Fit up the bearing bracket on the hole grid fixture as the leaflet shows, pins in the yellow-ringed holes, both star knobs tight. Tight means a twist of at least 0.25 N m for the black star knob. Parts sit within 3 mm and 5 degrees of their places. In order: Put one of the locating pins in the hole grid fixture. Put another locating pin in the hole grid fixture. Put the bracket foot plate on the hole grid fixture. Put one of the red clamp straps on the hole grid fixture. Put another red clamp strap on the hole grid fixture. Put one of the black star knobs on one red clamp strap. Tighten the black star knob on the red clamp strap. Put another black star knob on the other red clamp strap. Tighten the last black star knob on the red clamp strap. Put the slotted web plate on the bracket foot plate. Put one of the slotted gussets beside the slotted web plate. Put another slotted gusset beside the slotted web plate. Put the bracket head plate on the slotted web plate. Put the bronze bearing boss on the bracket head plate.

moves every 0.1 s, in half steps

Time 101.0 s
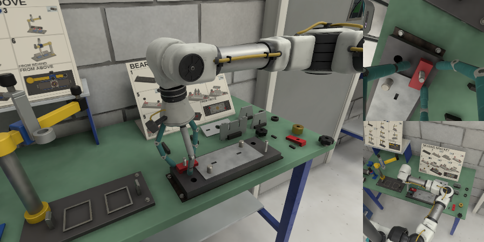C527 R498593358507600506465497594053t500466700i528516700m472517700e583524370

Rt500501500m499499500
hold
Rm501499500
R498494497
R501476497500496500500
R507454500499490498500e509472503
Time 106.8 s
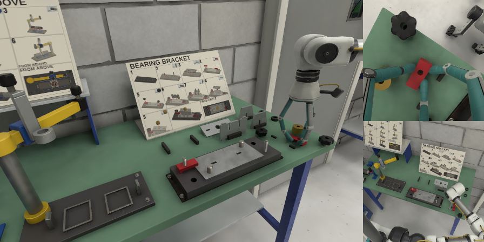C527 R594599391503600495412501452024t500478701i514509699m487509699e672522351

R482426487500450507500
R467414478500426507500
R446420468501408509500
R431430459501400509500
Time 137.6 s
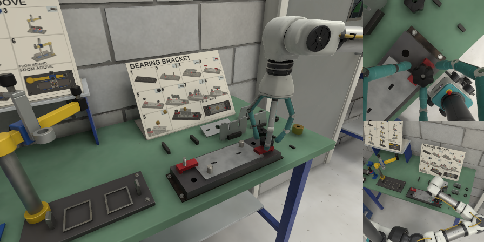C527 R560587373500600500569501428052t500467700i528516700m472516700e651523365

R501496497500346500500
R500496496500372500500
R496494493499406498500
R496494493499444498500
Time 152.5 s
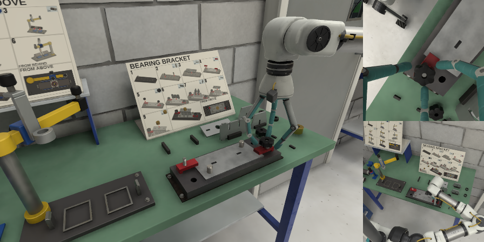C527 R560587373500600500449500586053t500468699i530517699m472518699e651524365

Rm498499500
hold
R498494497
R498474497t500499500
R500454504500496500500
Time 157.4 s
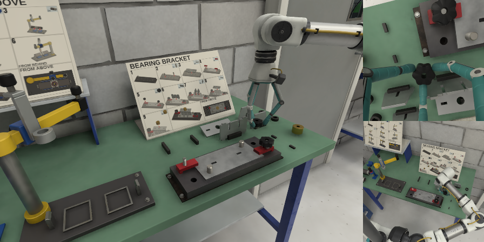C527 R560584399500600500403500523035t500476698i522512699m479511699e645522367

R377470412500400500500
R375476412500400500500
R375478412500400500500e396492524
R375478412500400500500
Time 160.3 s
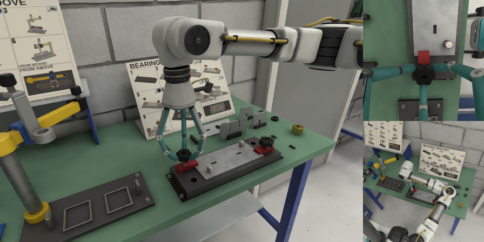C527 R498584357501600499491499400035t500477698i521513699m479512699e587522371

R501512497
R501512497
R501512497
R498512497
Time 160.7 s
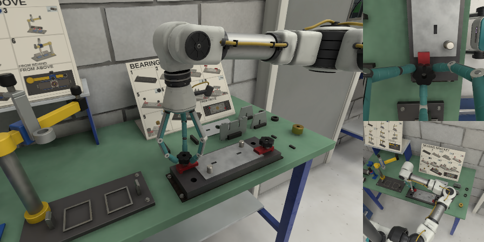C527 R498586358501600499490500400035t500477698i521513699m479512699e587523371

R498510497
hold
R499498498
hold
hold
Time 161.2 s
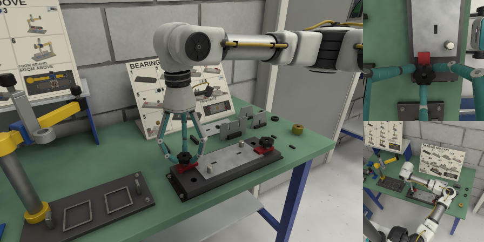C527 R498586358501600499490499400035t500477698i521513699m479512699e587524371

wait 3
Ri485493495m515495496
Rt500517495i473486489m527488490
Rt500528490i460478481m540480482
R500500496500532500500
R500498496502574499500i459478480m540480481
R500498496502614499500
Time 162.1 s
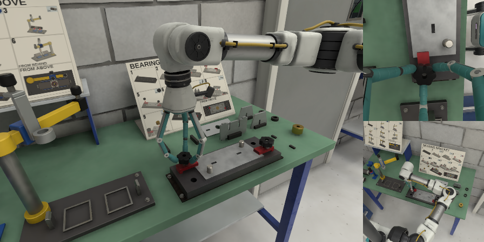C527 R498586358501600499478499402033t500478698i521512699m480511699e587524371

R500498496502638499500
R500500496502648499500i458479480m540481482e500504500
R500500496503652498500
R498500497502652496500
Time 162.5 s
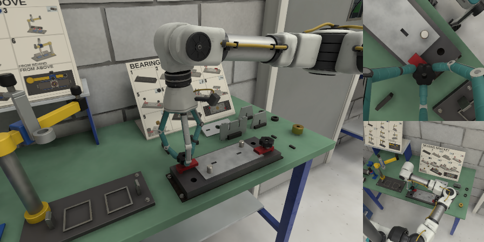C527 R498586358501600499418501442033t500478698i521511699m480511698e587525371

R498500497502652496500
R498500497502652499500
R498500497503654498500e502508499
R496498498503654498500
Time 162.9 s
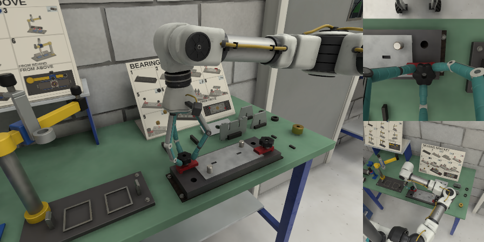C527 R498586358502600499402502518033t500478698i522511699m480511698e587526371

R496498498503654498500i458481480m540482482
R496498498503654498500
R496498498503654498500e500506500
R497500499503654498500
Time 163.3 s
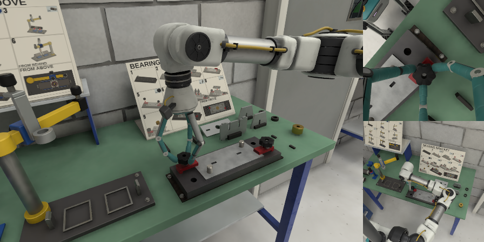C527 R498586357502600499436502577033t500478698i521511698m480511698e587527371

R496500500503654498500
R497498499503654498500
R497498499503652498500e502508499
R498498501503652498500
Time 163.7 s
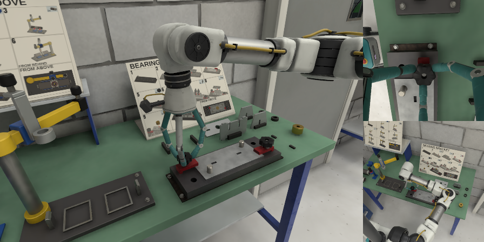C527 R498587357502600499511501599033t500478698i521512698m480511699e586528370

R498498501503652498500
R498498501502622499500
R498498501502580499500
Rm542483481
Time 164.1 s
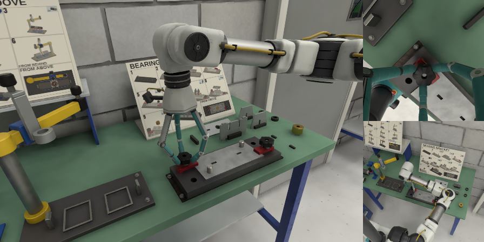C527 R498587357502600498577500563033t500478698i521512698m479511699e586530370

hold
hold
hold
Rt500523492i463482484m538484484
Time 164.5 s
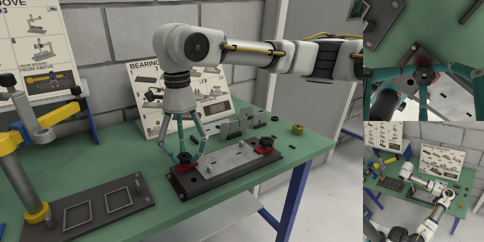C527 R498586357502600498582500558036t500477698i521513699m478512699e586530370

Rt500511497i482492494m518493494
Rt500499500i500500501m500500501
Ri501500500m499501500
Rt500499500i501501500m499501500
Rt500499500i501501500m499501500
Rt500497500i503502500m498502500
Rt500494501i504502501m495504500
Rt500493501i504502500
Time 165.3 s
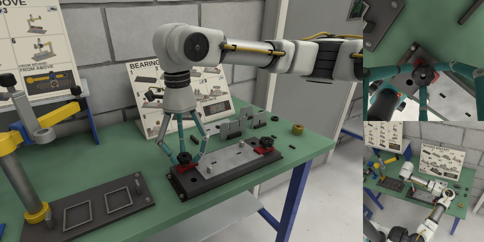C527 R498587358502600498582499558045t500472698i525515699m474514699e586530370

Rt500496501m498502500
R500498496500498500500i502501500
R500498496500466500500
R500498496498422501500e504492502
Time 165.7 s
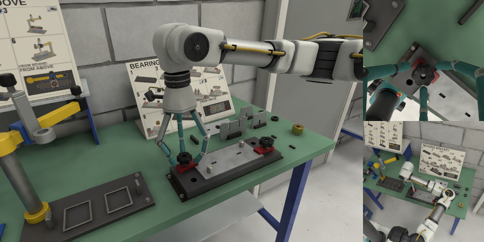C527 R498587357502600498581499558052t500468699i527516699m472516699e586530370

R499500498498380501500
R499498498498358501500
R499498498497348502500
R499498498497344502500e504490502
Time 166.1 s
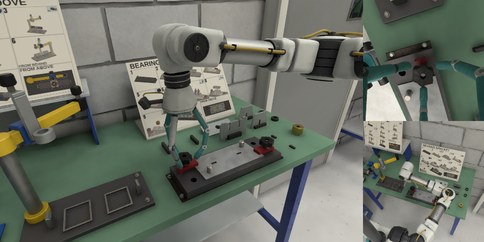C527 R498587357502600499526501596052t500468699i528516699m472516699e586528370

R501498497497342502500
R501498497497342502500
R501498497497340502500
R498498497497340502500
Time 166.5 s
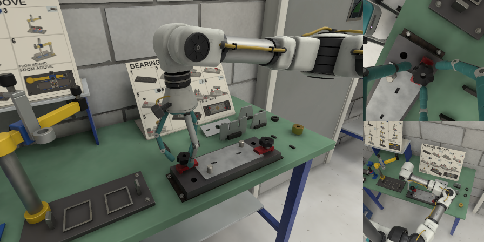C527 R498587357502600499447502585052t500468699i528516699m472516699e587527371

R499498498498340501500e503490501
R499498498498342501500
R501498497498342501500
R500498496497342502500
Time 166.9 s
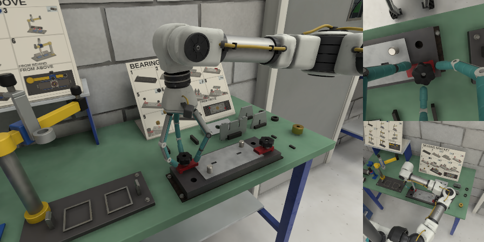C527 R498587358502600499404502528052t500468699i528516699m472516699e587526371

R500498496497342502500
R499498498497342502500e504492502
R499498498497342502500
R499498498498340501500
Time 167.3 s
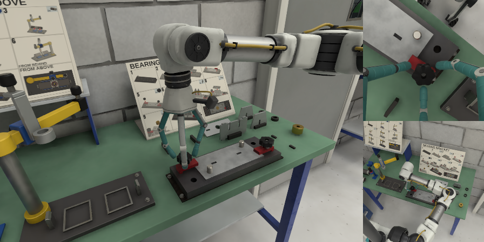C527 R498587357502600499420501440052t500468699i528516699m472516699e587525371

R499498498498340501500
R501498497498340501500
R500498496498342501500e503494501
R501498497497342502500
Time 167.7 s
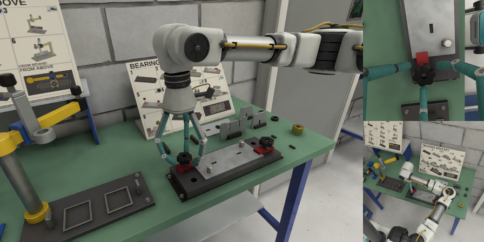C527 R498587357502600499491499400052t500468699i528516699m472516699e587524371

R499498498497342502500
R499498498497342502500
R498498497497342502500
R498498497497342502500e501494502
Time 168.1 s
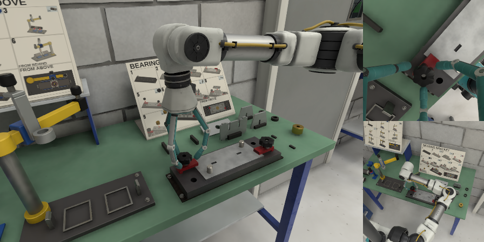C527 R498587358502600498567498426052t500468699i528516699m472516699e587524371

R500498496497340502500
R501498497498342504500
R501498497499366503500
R502496499503400505500
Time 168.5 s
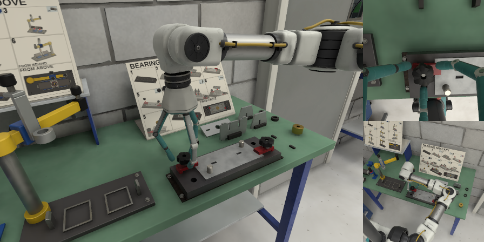C527 R498587357502600498600498498052t500468699i528516699m472516699e587523371

R502496499503438505500
hold
hold
R501498497
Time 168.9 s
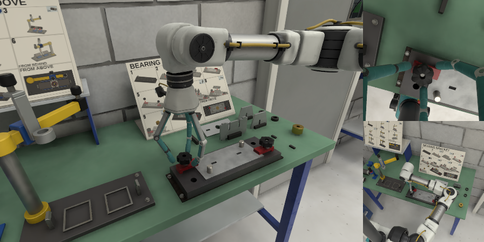C527 R498587358500600500597500524052t500468699i528516699m472516699e589523371

hold
hold
Rm501499500
Rt500506500i495497500m506496500
Rt500511500i490494500m510494500
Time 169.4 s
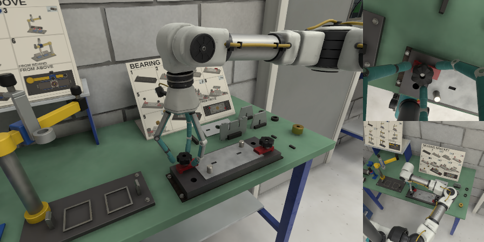C527 R498587358499600500597501525048t500470699i527515699m474515699e589523372

Rt500511500i490494500m509495500
Rt500504499i495497499m506497498
Rt500516494i482489492m521488491
Rt500528489i467481484m535479483
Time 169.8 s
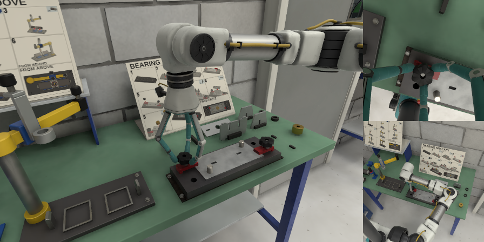C527 R498587357500600500597501525034t500475699i520511699m480512699e589523372

Rt500530488i465480483m537478482
Rt500521493i475486490m527483489
R499496498500532500500t500522492i473485488m529482487
R499496498500574500500t500526491i469482486m533479485e500496500
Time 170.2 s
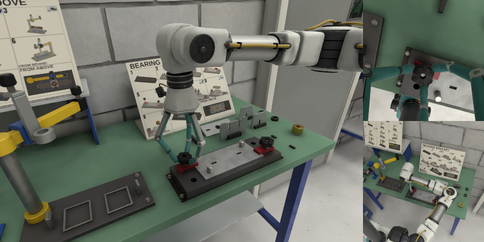C527 R498587357500600500598500518033t500476698i519511698m481512699e589523371

R499496498500614500500t500527491i467482485m534478484
R500496500500636500500t500520494i476487490m526483489
R500496500500646500500
R500496500500648500500i475486490m527482489
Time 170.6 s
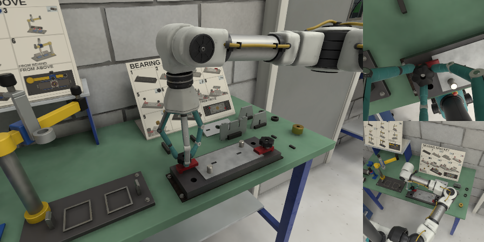C527 R498587357500600500588500452033t500477698i519511698m480512699e589524371

R500496500502650499500t500524492i471483487m531479486
R499496498502650499500t500527491i467481485m535477483e502506499
R499496498502652499500t500529490i465479483m538476481
R500496500500652500500
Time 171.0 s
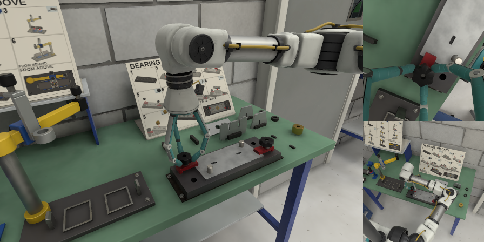C527 R498587357500600500528500404033t500477698i519511698m480512699e588525371

R500496500501652502500e500504500
R500496500501650502500m537475481
R500496500500650500500
R500496500500650500500
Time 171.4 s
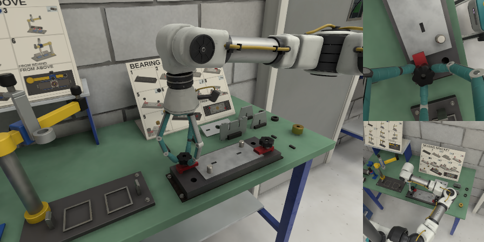C527 R498587357499600500452500412033t500477698i519511698m481513699e588526371

R500496500500652500500
R500496500502652499500e499506498
R500496500502652499500
R500496500500652500500
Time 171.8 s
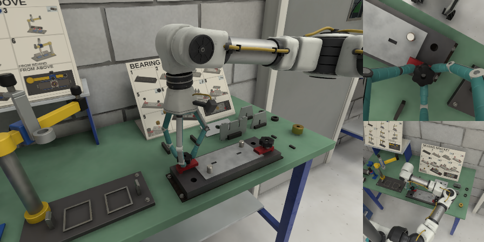C527 R498587357500600500404500472033t500477698i519511698m481512699e588527371

R501496502500652500500t500528490i463479482
R501496502500652500500e500508500
R501496502500650500500
R501496502500650500500
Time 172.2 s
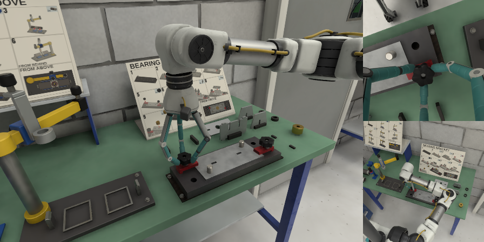C527 R498587357500600500412500548033t500477698i520511698m481512699e588529371

R503496501500650500500e501488502
R503496501500652500500e502476503
R502496499502652499500i463481482m535474481
R502496499500652500500
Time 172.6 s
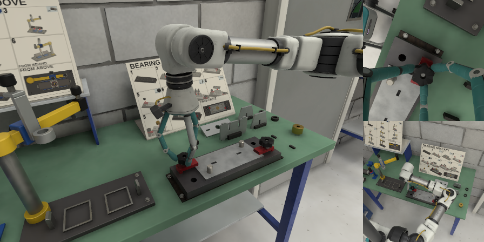C527 R498587357500600500463500593033t500477698i519511698m481512698e588527371

R502496499500652500500e500500500
R502496499500650500500
R502496499500650500500
R502496499500650500500
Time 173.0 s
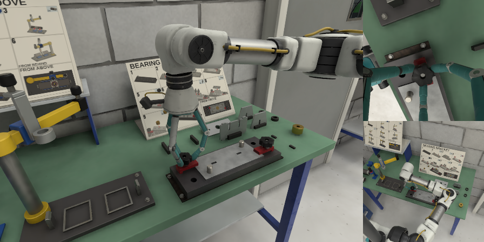C527 R498587358500600500548500588033t500476698i519511698m480511698e588527371

R502496499500620500500
R501496497500578500500
hold
hold
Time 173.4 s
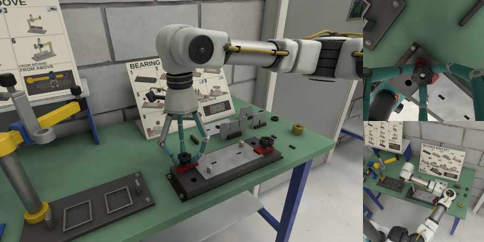C527 R498587358500600500580500560033t500476698i518511698m480511698e588529371

Rt500524492i470484487m531479485
Rt500519494i476487490m526483489
Rt500518495i479488491m523484490
Rt500508498i490495497m511493497
Rt500501500i499500500m500500501
Rt500499500i500501500m499500500
Rt500499500i501501500m499500500
Rt500499499i501501499m499501499
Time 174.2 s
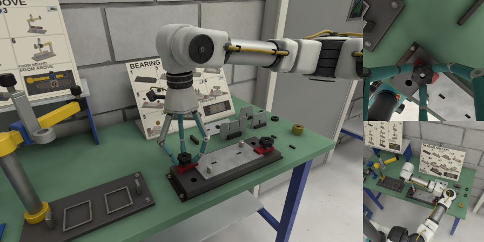C527 R498587358500600500581500559038t500473698i521512699m478512699e588529371

Rt500497499i503502499m497502499
Rt500494501i506503501m495503500
hold
Rt500498501i504502501m497502501
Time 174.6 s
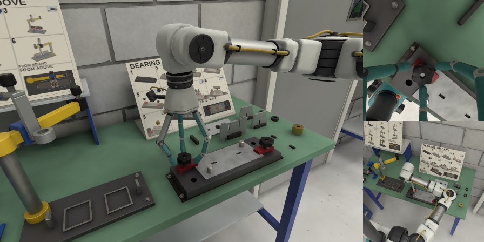C527 R498587358500600500581500559050t500468699i526515699m473515699e588529371

R499498498500498500500
R499498498500468500500e501492502
R499498498502422499500m500501500
R501498497502382499500
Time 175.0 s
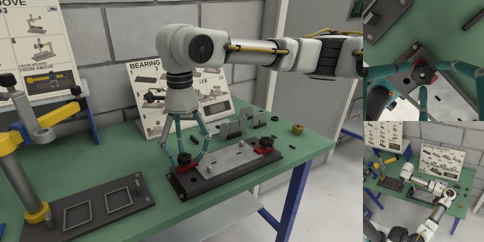C527 R498587358500600500567500574051t500468699i527516699m472516700e588528371

R501498497500356500500
R501498497500346500500
R499498498500344500500e504488502
R499498498500342500500
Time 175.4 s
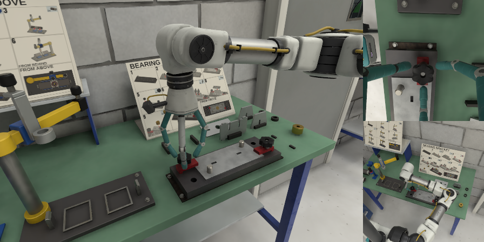C527 R498587358500600500505500600051t500468699i527516699m472516700e588527371

R499496498500342500500
R501498497500342500500
R501498497500342500500
R500498496500342500500e501490502
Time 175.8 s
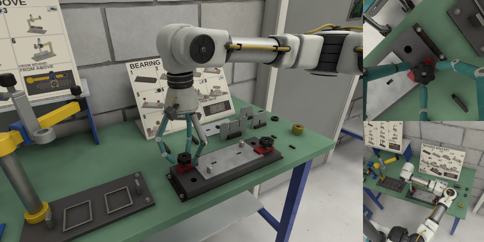C527 R498587358500600500430500572051t500468699i527516699m472516700e589526371

R498498497502340499500
R498498497502340499500
R498498497500340500500
R498498497500342500500
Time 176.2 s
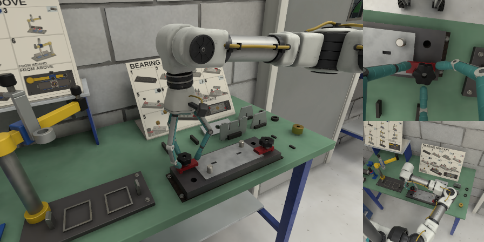C527 R498587358500600500401500486051t500468699i527516699m472516700e588524371

R499498498500342500500e503492501
R499498498502342499500
R501498497502342499500
R501498497502342499500
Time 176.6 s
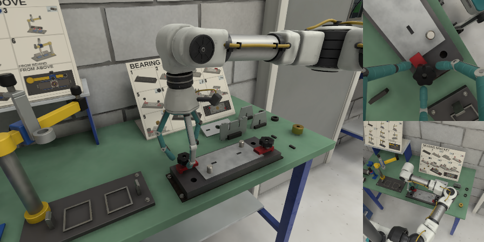C527 R498587358500600501443500418051t500468699i527516699m472516700e589523371

R501498497500342500500
R499498498500340500500e503492501
R499498498500340500500
R499496498502340499500
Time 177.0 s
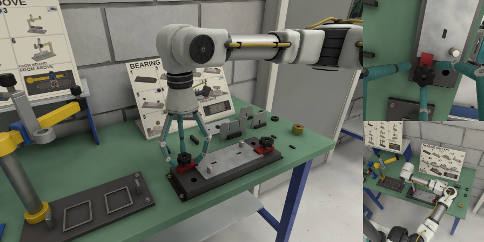C527 R498587358500600500523500403051t500468699i527516699m472516700e589522371

R498496497502342499500
R500496496500342500500
R500498496500342500500e501494502
R501498497500342500500
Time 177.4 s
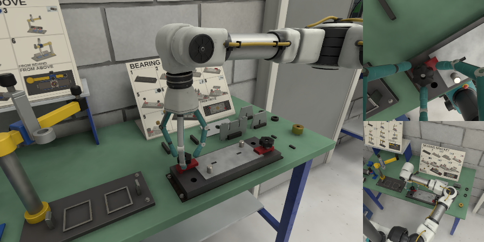C527 R498587358500600500587500451051t500468699i527516699m472516700e589522371

R499498498500342500500
R500498496500366500500
R498498494500400500500
R500496493502438499500
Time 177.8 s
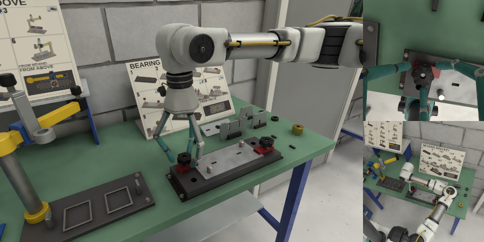C527 R498587357500600500599500511051t500468699i527516699m472516700e589521372

hold
hold
hold
hold
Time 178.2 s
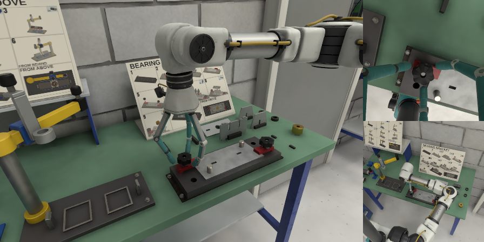C527 R498587357500600500597500525051t500468699i527516699m472516700e588521372

hold
Rt500503500i497498500m503498500
Rt500509500i492495500m508495500
Rt500511500i490494500m510494500
Rt500502500i497498500m503498499
